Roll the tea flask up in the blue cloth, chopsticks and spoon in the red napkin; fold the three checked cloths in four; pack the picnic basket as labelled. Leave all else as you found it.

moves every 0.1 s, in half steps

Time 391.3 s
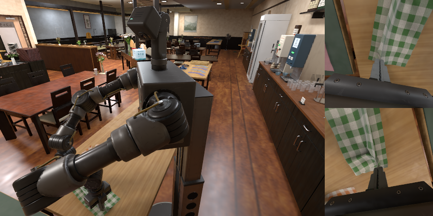C527 R378701408500600500441500419002e395593452 L426702373500600500559500581002e421597323

R494524492 L493522490
R496522493 L496520493
R495520496 L498520494
R498516497 L498516497e502506503
R498510497 L499510498e499502506
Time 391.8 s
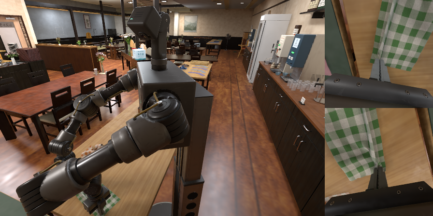C527 R377707406500600500441500419002e398597448 L425707371500600500559500581002e423599322

L497504499
R500502500 L500502500
hold
hold
R498500501500500500514 L499500498500500500514
R496502501500500500511 L499502498500500500511
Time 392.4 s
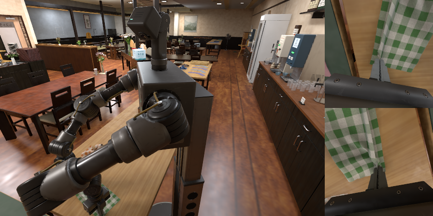C527 R377708406500600500441500419002e399598447 L425708371500600500559500581002e423600323

R494502499 L498502497
R494502499500500500515 L497502495500500500510
R493500497 L496500493
R495502496500500500508 L496500493500500500508
R493502493 L494502492
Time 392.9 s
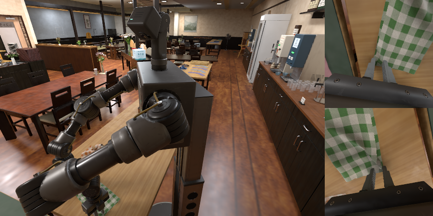C527 R375708405500600500441500419021e400599446 L424708369500600500559500581021e423599322

R490502490 L491502487
R485500486 L488502482
R485498481500500500506 L485500481500500500506e506500481
R486492483 L488494482
R491486487501500502504 L491484487500500500504
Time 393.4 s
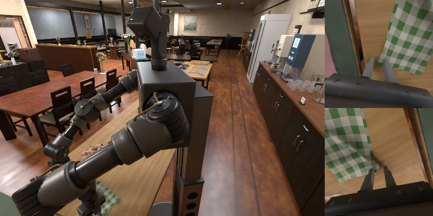C527 R372708402501600500441500419027e403600439 L421708365500600500559500581027e424599318

R493476493 L494474492
R495468496 L499468498
R497470499 L500470500
R500480500 L497478499
R500490500 L498488501
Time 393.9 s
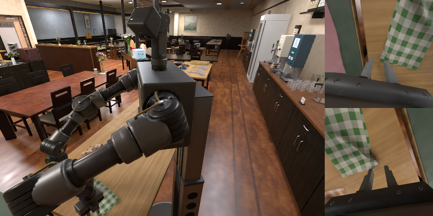C527 R371701401500600500441500419031e400595440 L420701364500600500559501581031e423594315

L500496500
hold
hold
R512496499499508498500 L500496500500508500500
R524490500499518498500 L503494501500516500500
R536484500499528498500 L503488501501526502500
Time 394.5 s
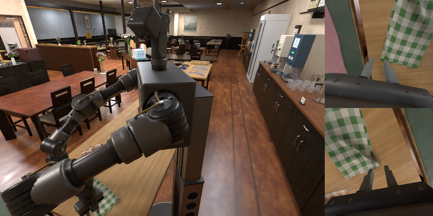C527 R373700400500600500437500423031e399594443 L420700364500600500563500577031e423593315

R546482500497534499500 L503486501503534501504
R552478498497538499500 L503484501503538501500
R555476499499538498500e486494536 L504486499501540502500
R554478497498538497500e490496528 L503486501501540502497
R554480497498538497500 L502484499501538502500e504494488
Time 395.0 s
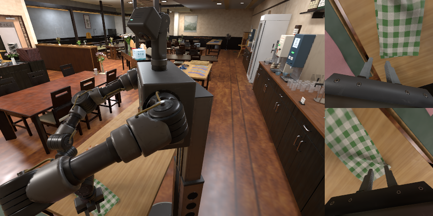C527 R386695400501600498415499447031e395593453 L421697364499600502585500552035e421589314

R554484495499538498500 L503486501503536501500
R556490493499538498500 L504492499503536501500
R560496488497536499500 L503496501503536501500
R560502488497536499500 L502498503503536501500
R560504488497536499500 L502500506503536501500
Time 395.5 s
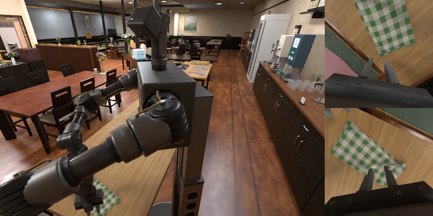C527 R401693398500600495402499478031e396597456 L422695364499600504598500522032e422588312

R557506488497534499500 L503500505502534499500
R559506487497534499500 L502502503502534499500
R559506487497534499500 L502502503503536501500e506510491
R559504487497534499500 L504502502503536501500e508510490
R559504487498536501500e516520482 L506502501502534499500
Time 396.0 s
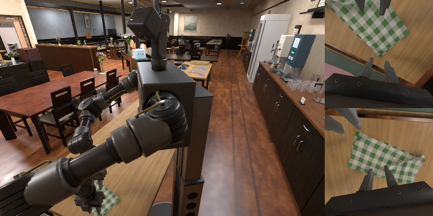C527 R415694395499600493400499509031e400605455 L422695366501600507600500490032e423589311

R559504487498536501500e513506472 L504502502502534499500
R560504488497534499500e512504468 L504502502504536499500
R559504487497534499500e511498463 L502500503504534499500
R560506486497536499500e517504462 L504500502503534501500e503504498
R559504487498536501500 L504500502503534501500e507512496
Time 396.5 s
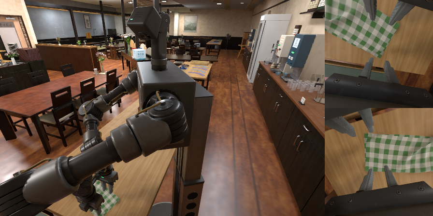C527 R431695392496600492408499540031e403606447 L423695366504600508592500460032e422588312

R558504492497534499500 L504502499502534499500e505510494
R549502493497528499500 L503500501502528499500
R533502495500520500500e515506475 L502500503500520500500
R517502496500510500500e506496481 L499500503500510500500
R506500498 L500500500500504500500
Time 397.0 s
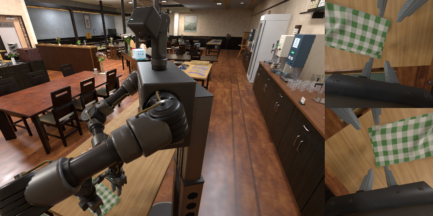C527 R441696390494599492419500558031e408610441 L424696367506599508581500442032e423589312

hold
hold
hold
R496516501497500502500 L502518506495500503504
R492534498492502506500 L500536510492500506500
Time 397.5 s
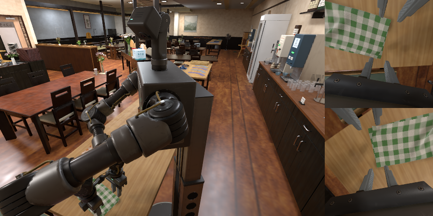C527 R441698390493599490419500559031e408610441 L424698367505600506581500441032e422590313

R490544500490502507500 L499546513488500508500
R489540498490500507500 L498542511490500510500
R493532500 L501534509493500507500
R499520498 L499522503e508522509
R502514499 L499514498e511520498
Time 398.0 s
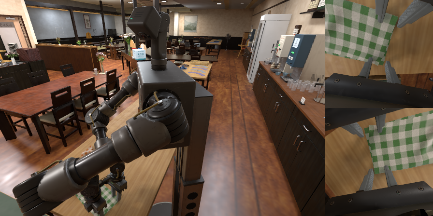C527 R439706390489598485419500559031e410616446 L424706369500600500581500441036e423598320

R502512499 L501512497500500500503e512520492
R500512500 L500512500
R498512501 L498512501
R500512500 L501512502500500500495
R500512500498500501496 L501512502500500500490
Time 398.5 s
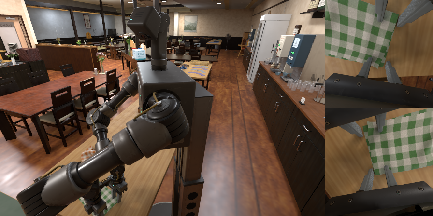C527 R439709390489598485419500559031e411617446 L424710369500600500581500441039e425602320

R500508500 L498506501
R498506501500500500490 L498506501500500500493
R498506504 L497506502
R497506502499500498497 L497506502499500498496
R495506503 L494506502
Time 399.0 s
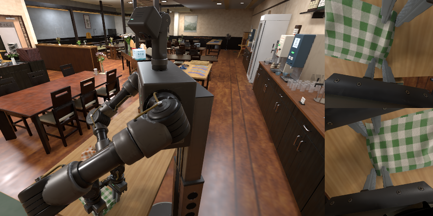C527 R439709390488598484419500559018e411617447 L423710369499600500580500441019e424602320

R496506505500500500495 L494506502500500500494
R495506506e496496501 L492506503
R493506504502500499497 L494506502500500500495
R492508506 L494506502
R495508506499500498497 L494506502499500498497
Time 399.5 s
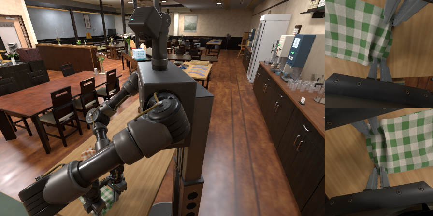C527 R438709391488598485419499559005e410617447 L422710370499600500580501440007e424602321

R493508507 L492506503
R495508506 L491506504500498500497
hold
hold
L497508499500500500500
hold
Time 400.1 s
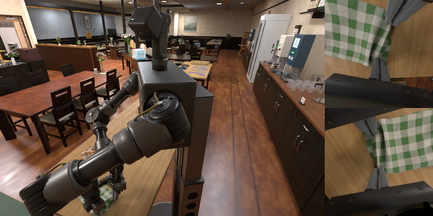C527 R437709391489598484419500559005e409616449 L421710371500600500580500441003e424602322

L494506499500500500490
hold
L496508498
hold
R496508505503500501500
hold
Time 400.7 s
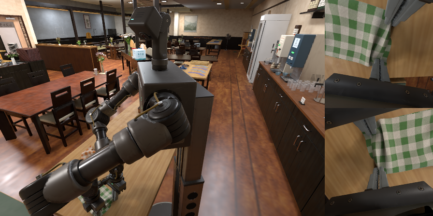C527 R437709391488598484419500559005e409616448 L421709371500600500580500440002e424601322

hold
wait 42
L500504500500500500514
L503500501501500502513
L504496499502498503500
L507492500502498503511
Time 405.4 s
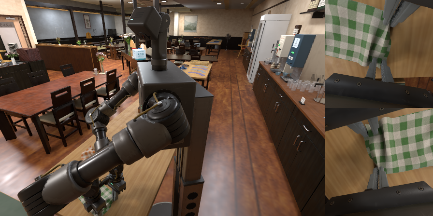C527 R437709391489598484419500559005e409616448 L422709371498600501581502441015e424602321

L507488500
L507490500502500503520
L508490497506500505500
L510492493507500507500
R498508501 L507500493504500507500
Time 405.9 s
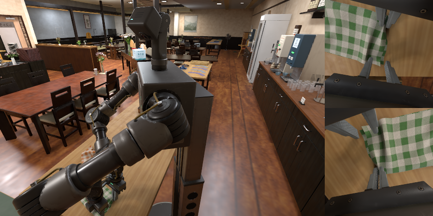C527 R437709391489598484419500559005e409616448 L424706370494600504580507441035e425601316

L502510499
L498514501
L497514502
L500514500
L500512500500500500496
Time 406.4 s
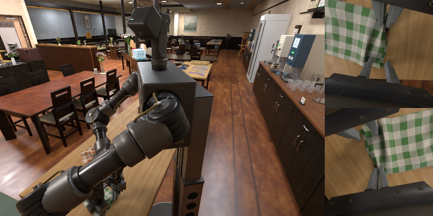C527 R437709391489598485419500559005e410616448 L424709370492600505580509441035e427603316

L500508500501500502500
L495504503505500504495
L492504506505500504500
L488504508504500507495
L487504509506500508500
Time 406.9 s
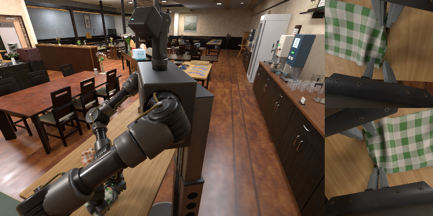C527 R437709391488598485419499559005e410616448 L424709370490599507580512441024e428603314

L493504504504500507495
L492506506506500505500
L493506504503500505495
L492506506503500505500
L487506509503500505493
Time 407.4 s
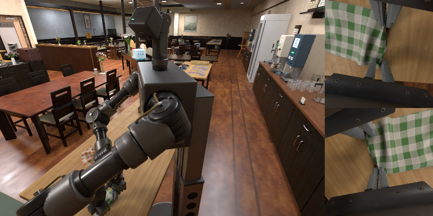C527 R437709391488598485419499559005e410616448 L424709370487599509579516441016e429604312

L485506510
L490506507503500501497
L488506508
hold
L495506503
